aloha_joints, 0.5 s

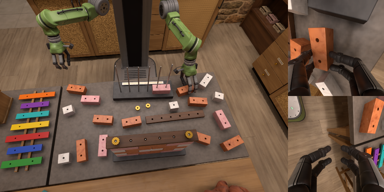R joints 46 -31 49 89 49 -111 -3, 377 -418 55, 34 -2 -94, 94 -7 34, 24, tips 18 -20 146, 18 20 147, -18 20 146, -18 -20 146. L joints 14 -19 48 69 27 -93 30, 516 310 16, 33 10 -94, -91 -25 -34, 35, tips 19 -11 135, 18 -61 148, -18 -61 148, -18 -8 134. Torso joints 729. Base. Camera 995 10 782, -48 5 -88, 5 100 2
[0.244, -0.338, 0.839, 1.210, 0.471, -1.627, 0.517, 0.28, 0.019, -0.011, 0.135, 0.018, -0.061, 0.148, -0.018, -0.061, 0.148, -0.018, -0.008, 0.134, 0.798, -0.545, 0.853, 1.546, 0.863, -1.940, -0.061, 0.19, 0.018, -0.020, 0.146, 0.018, 0.020, 0.147, -0.018, 0.020, 0.146, -0.018, -0.020, 0.146, 0.729, 0.000, 0.000, 0.000]

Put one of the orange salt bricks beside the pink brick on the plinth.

[0.246, -0.352, 0.871, 1.227, 0.489, -1.670, 0.533, 0.16, 0.019, -0.023, 0.124, 0.018, -0.047, 0.150, -0.018, -0.048, 0.149, -0.018, -0.016, 0.128, 0.799, -0.546, 0.853, 1.547, 0.864, -1.941, -0.062, 0.19, 0.018, -0.019, 0.146, 0.018, 0.020, 0.147, -0.018, 0.020, 0.146, -0.018, -0.020, 0.146, 0.729, 0.000, 0.000, 0.000]
